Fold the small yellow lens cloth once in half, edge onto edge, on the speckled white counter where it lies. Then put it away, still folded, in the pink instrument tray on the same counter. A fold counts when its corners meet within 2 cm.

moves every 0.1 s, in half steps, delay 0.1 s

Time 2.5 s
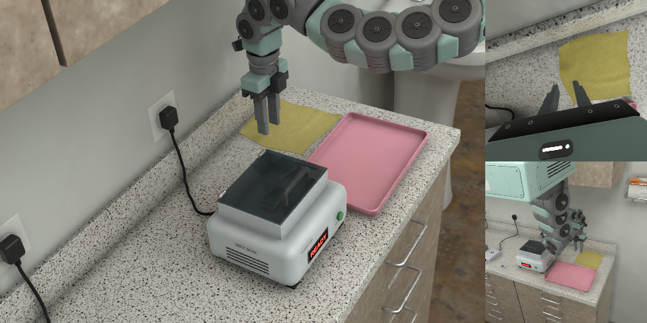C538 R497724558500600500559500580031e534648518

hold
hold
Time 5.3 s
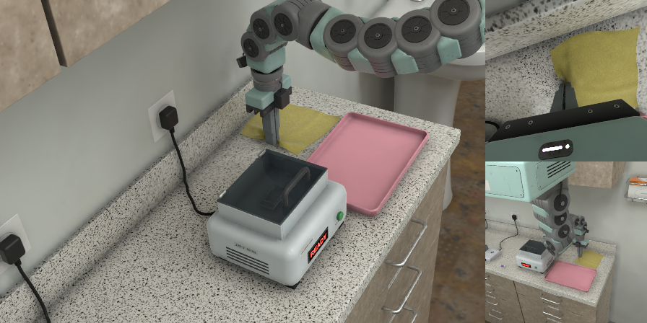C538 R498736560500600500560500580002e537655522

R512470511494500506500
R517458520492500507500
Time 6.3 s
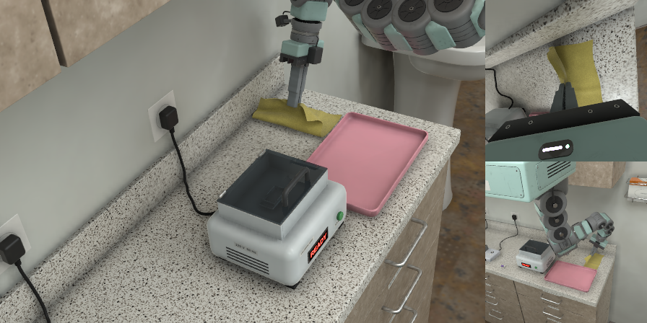C538 R513724580478593470556537574002e548651549

R531512539478500517500
R526520532483500513500
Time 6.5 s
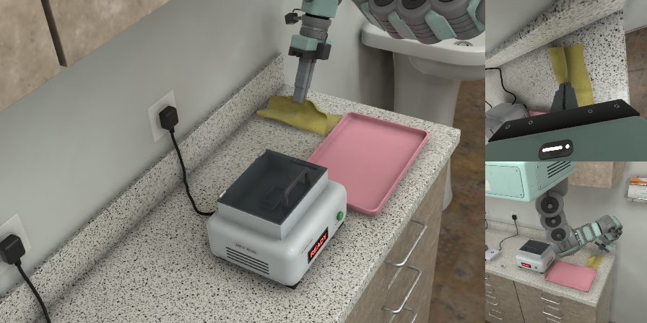C538 R516725585472588462553547571002e554651560

R522524525488500510500
R516528518492502509500
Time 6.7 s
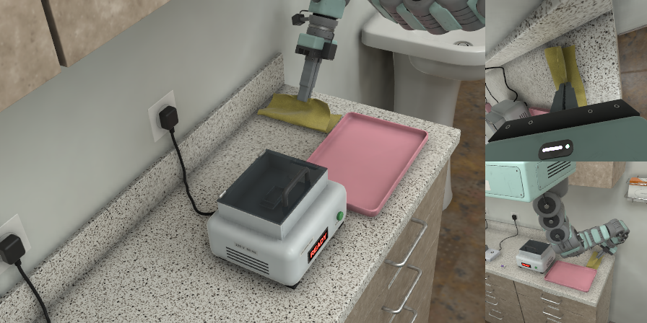C538 R518728588469585457551553568002e561653569

R512526517494502506500e555498550
R508516506e538490536
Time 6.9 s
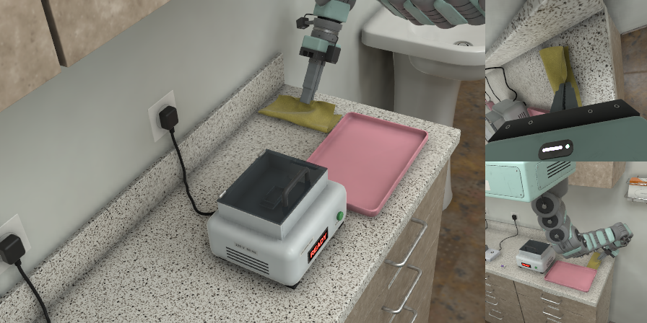C538 R519730589467584456550555567002e566655575

hold
hold
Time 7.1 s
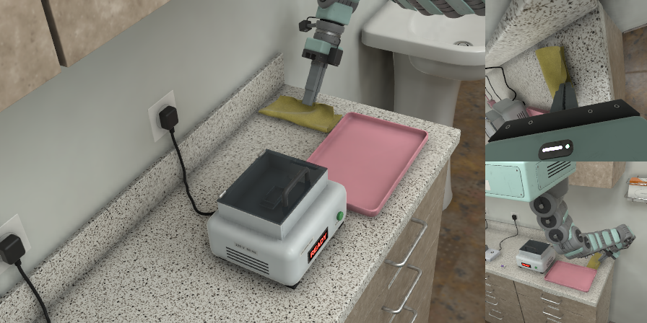C538 R521732590466582454549557566002e571653579

hold
R501500502500500500523
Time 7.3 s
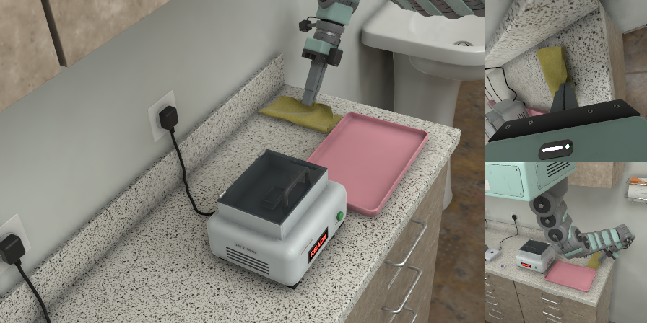C538 R520732590466582454549557566002e571653579

R501500502
R503498503
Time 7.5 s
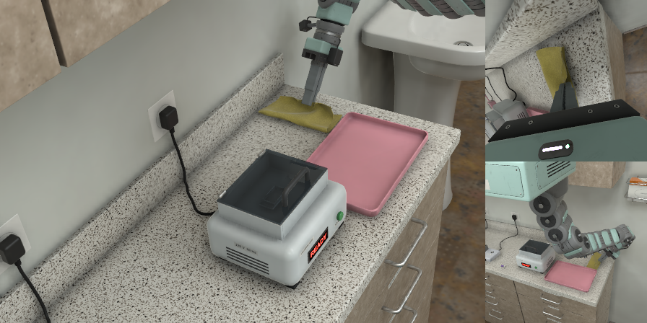C538 R520732590466582454549557566002e571653579

R503498503
R503498503
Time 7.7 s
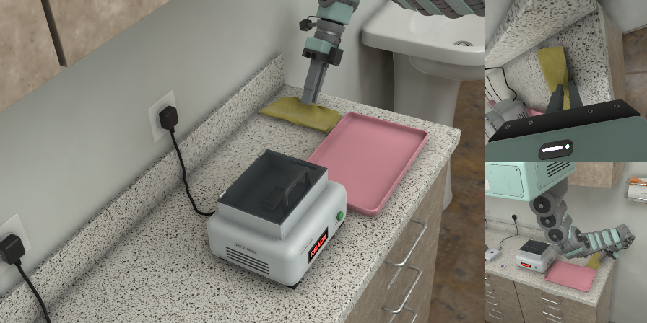C538 R521732591466582454549557566018e571653579

R503494503
R504484507505500496500
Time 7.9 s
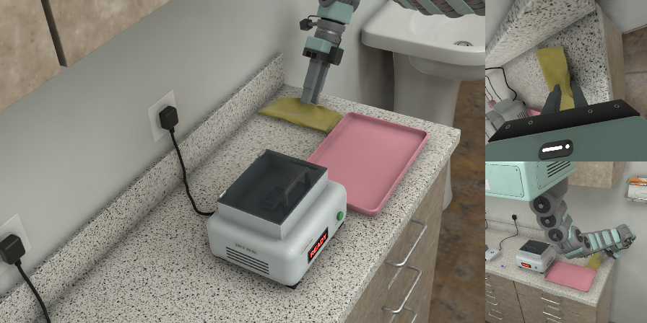C538 R521731591466582454549557566025e572653580

R505474509510500493500
R504466501515502487500
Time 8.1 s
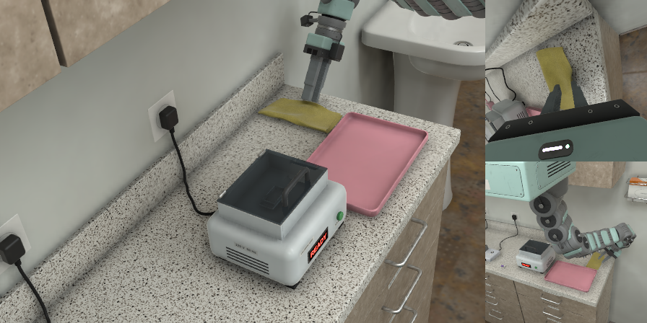C538 R522729592467584457550554567025e570652578

R513466496516508483500
R511476488509518483500
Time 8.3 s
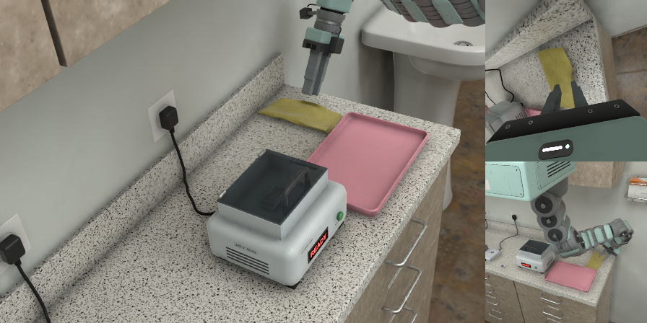C538 R523725593470588462554548569025e564650572

R507492489504528484503
R505496490502534485500e471502452
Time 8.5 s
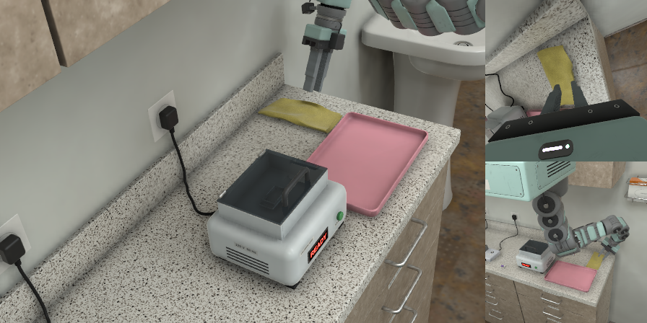C538 R524723592472590468562543566025e559648565

R503498489502536487504
R504500484500536487500
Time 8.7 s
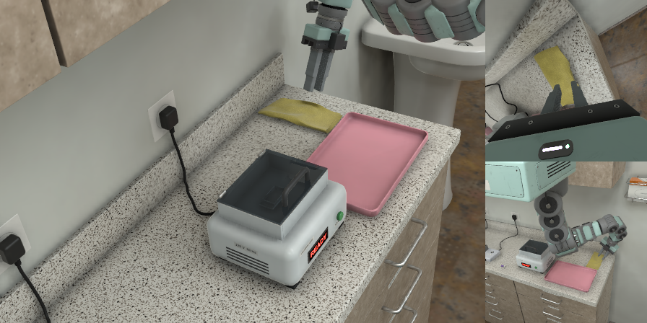C538 R524722591472592471569540560025e556648560

R505500482500536485500e482508453
R506498484502536485500e482508453
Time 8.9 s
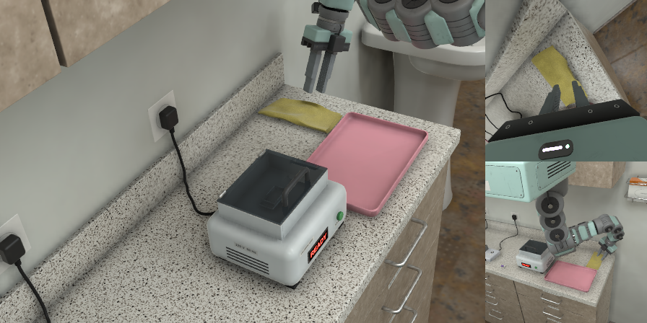C538 R525722589473593476581536547029e554648555

R504500484502536487500
R504500484502536487500
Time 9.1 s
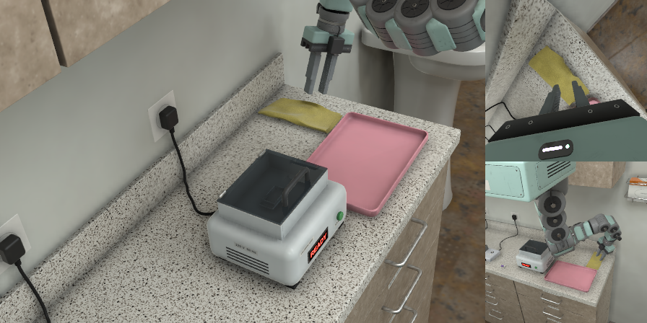C538 R525722588474595480588531536029e552649550

R505502482500536487504
R507500483502536487500e489506455
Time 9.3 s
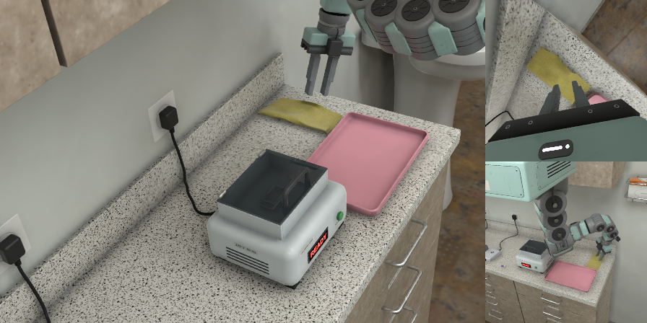C538 R526722586476596484593527524029e550649545

R508500485502536487505e492510459
R506500484502534487500
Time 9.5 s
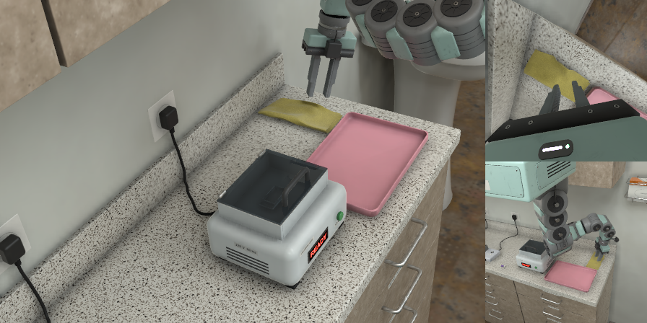C538 R527722584479597488597523511031e549649540

R506500484500536487500
R505500482500536487500
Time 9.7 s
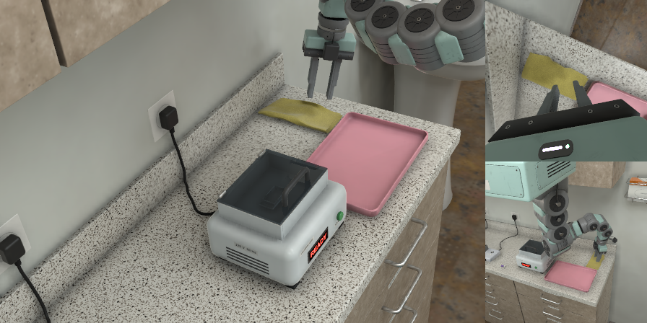C538 R527722582482598491598518499034e548649536

R505500482502536487503
R507498481502536487500
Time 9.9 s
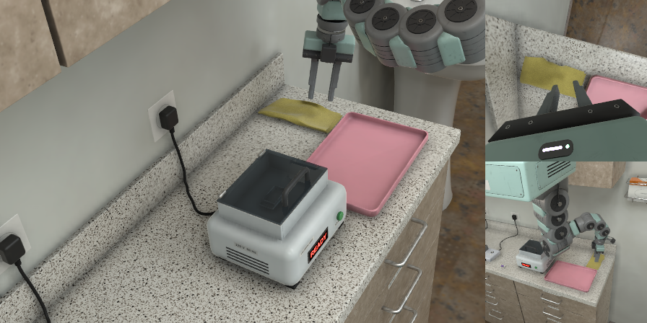C538 R528722581484598493598515488034e547648532

R507498481503534489500
R506498484503534489500
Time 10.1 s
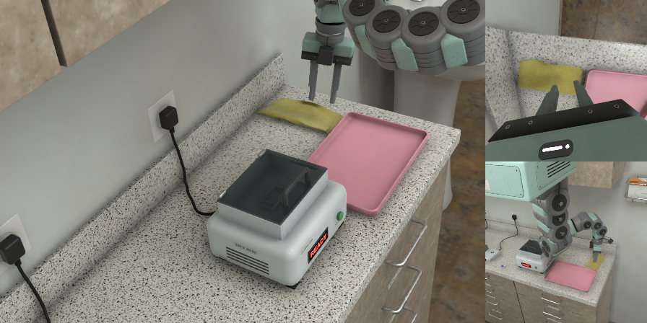C538 R529721579489599496596510472037e546648528

R505500482500536487500e494508475
R506498484501534489500
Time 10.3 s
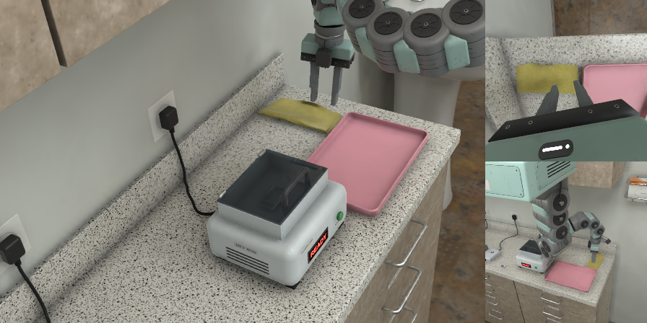C538 R529721577491600498593507463037e545647525

R508498485503532489503
R505500488502524491500
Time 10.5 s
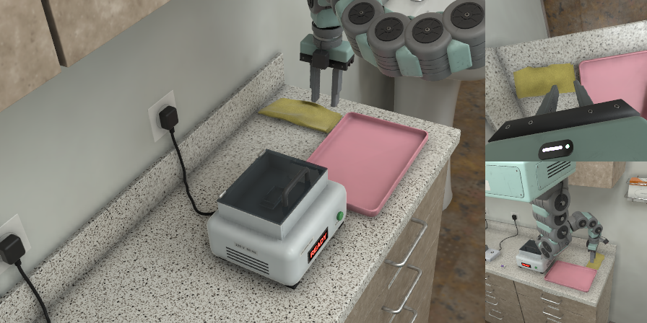C538 R530721575495600499587504451037e544648523

R502500493500516494500
R503500497
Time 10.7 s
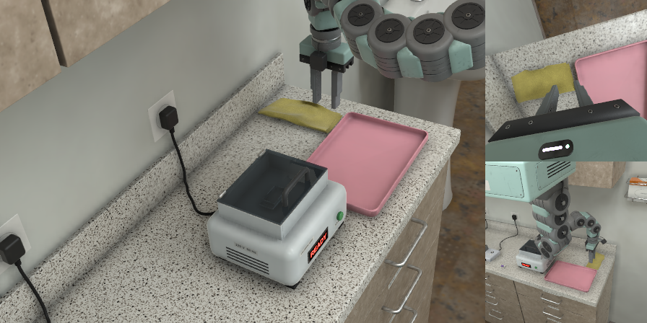C538 R530721574499600500581501442038e544648521

hold
R502500499500500500500
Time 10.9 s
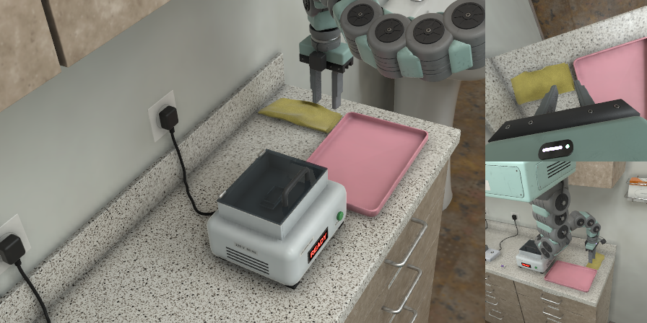C538 R531721574500600500580500440040e544648520

R500500500
hold
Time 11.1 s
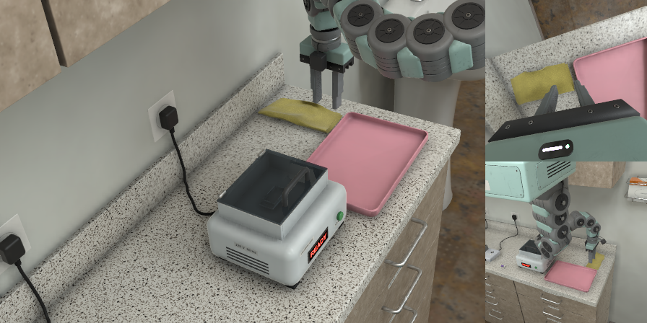C538 R531721574500600500580500440040e544648520

hold
R501516504500494500496
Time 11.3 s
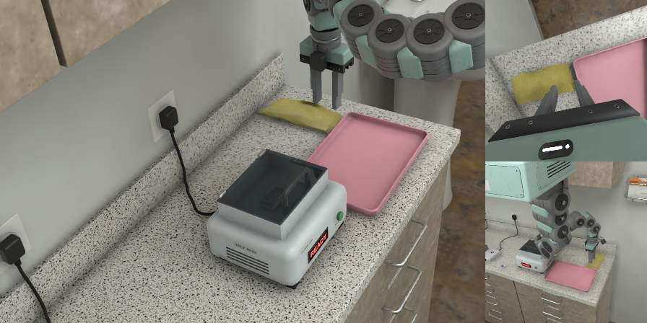C538 R531721573500600500580500440040e544648520

R503532510500488500500
R502538508500490500500
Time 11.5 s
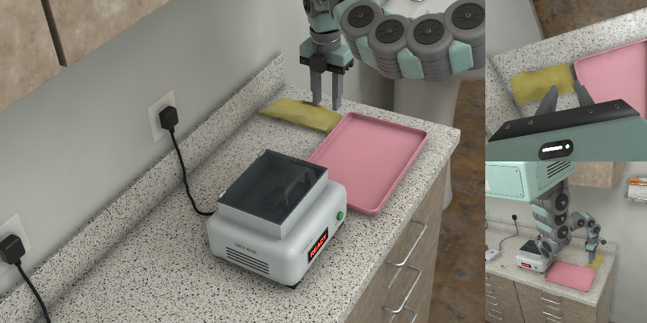C538 R531722574500600500581500442040e544649521

R499534504
R498530501
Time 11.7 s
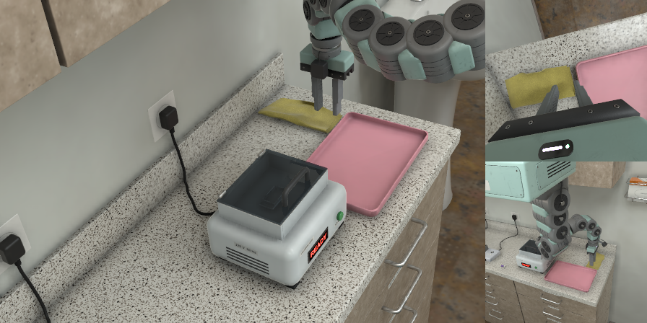C538 R531727575501600500584499445036e545651522

R500526500
R501522498
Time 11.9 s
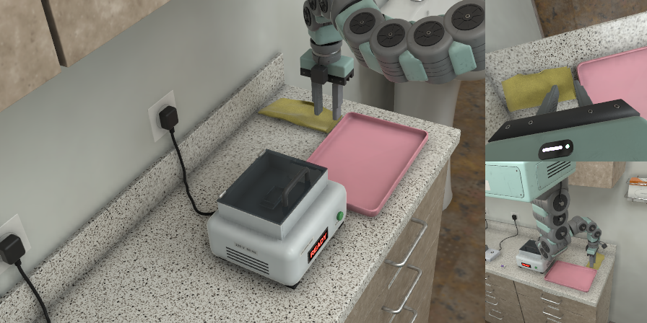C538 R531731575500600500584500445036e546653522

R505518496
R505514496
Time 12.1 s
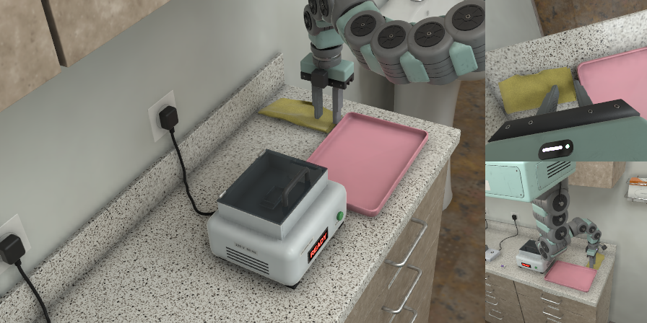C538 R531733575500600500584500445036e546654522

R505510496
R505510496
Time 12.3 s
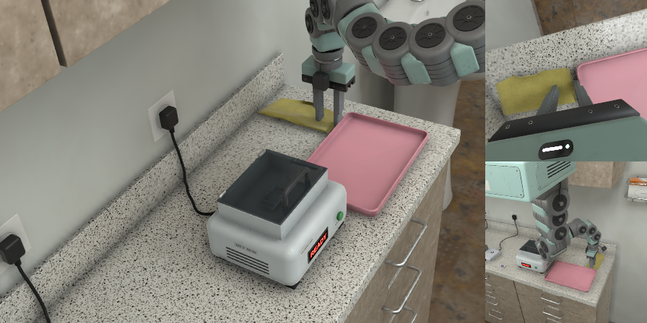C538 R532734574500600500584500445036e547655522

R503512497500500500491
R500508500
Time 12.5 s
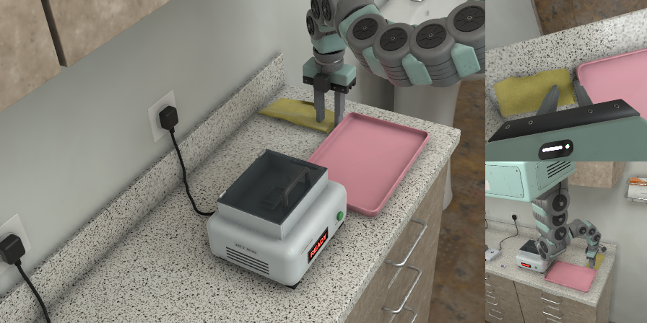C538 R532735574500600500584500445036e547656521

R498502501500500500482
R497502503
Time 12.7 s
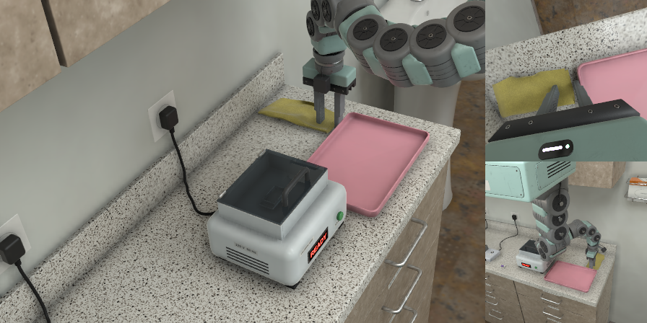C538 R532735574500600500584500445036e548656521

R493502504500500500473
R493502504
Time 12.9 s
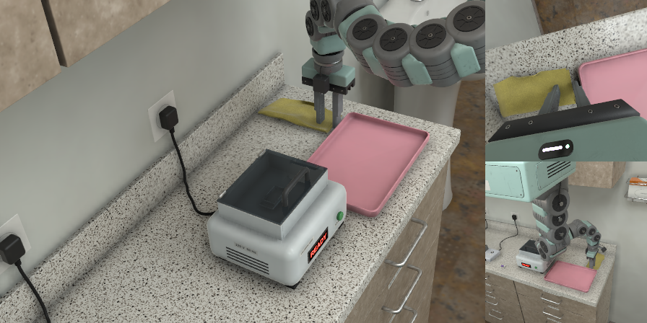C538 R531735575500600501584501445026e547656522

R495502504499500498490
R495502506499500498494
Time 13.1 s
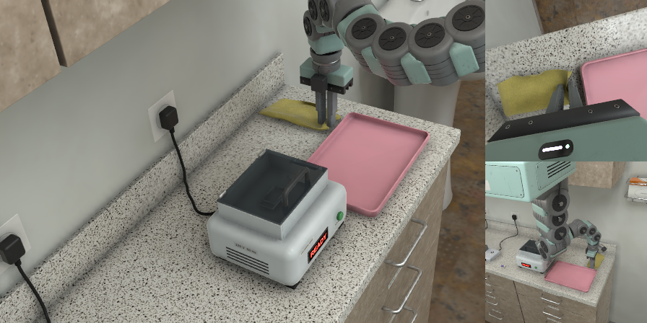C538 R531735575500600501584501445013e547656522

R495504506500500500495
R493504504498500501495
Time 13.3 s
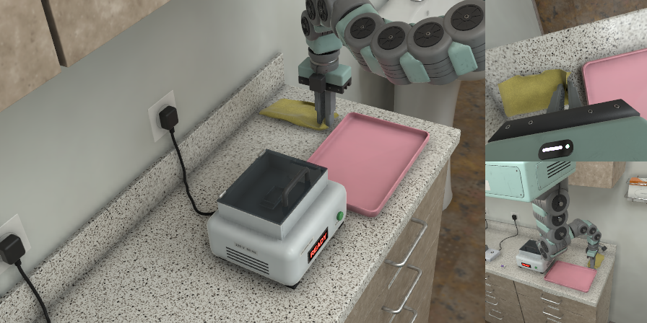C538 R530735576500600501584500445012e547656523

R495502504498500501494
R497502503500500500494
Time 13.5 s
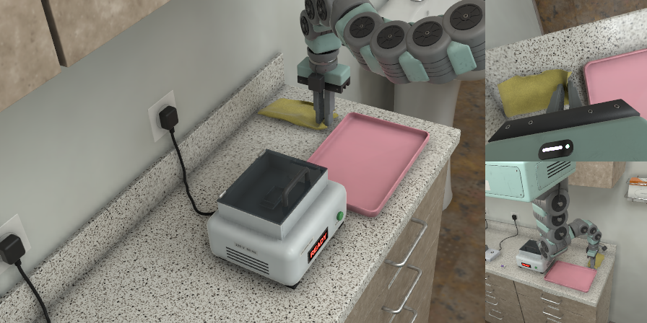C538 R529735576500600500584500445010e546656524

R500504500
hold
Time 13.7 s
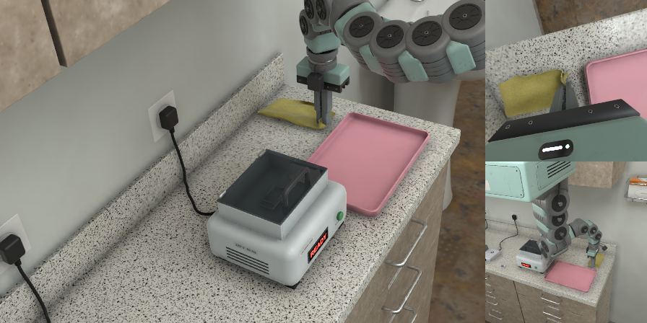C538 R529735576500600500584500445003e546656525

hold
hold
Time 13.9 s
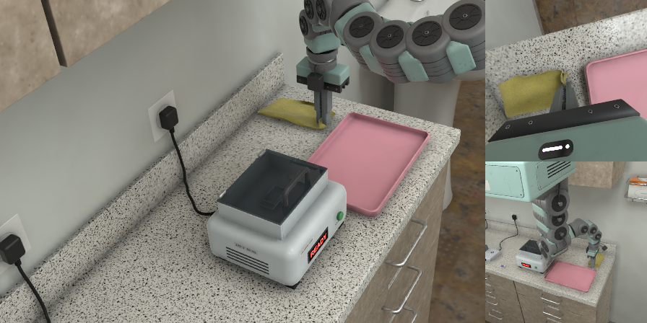C538 R529735576500600500584500445003e546656524

hold
R501484498
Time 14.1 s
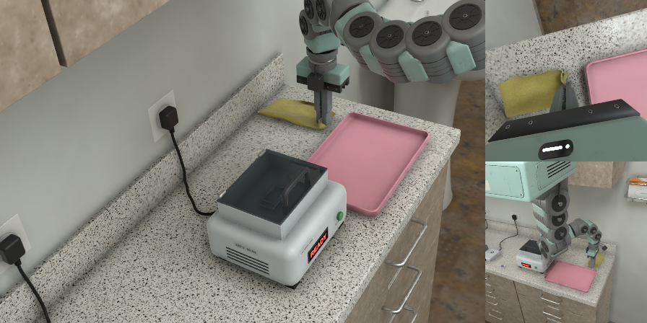C538 R529735576500600500584500445003e546656524

R503466497
R503452495500502500500
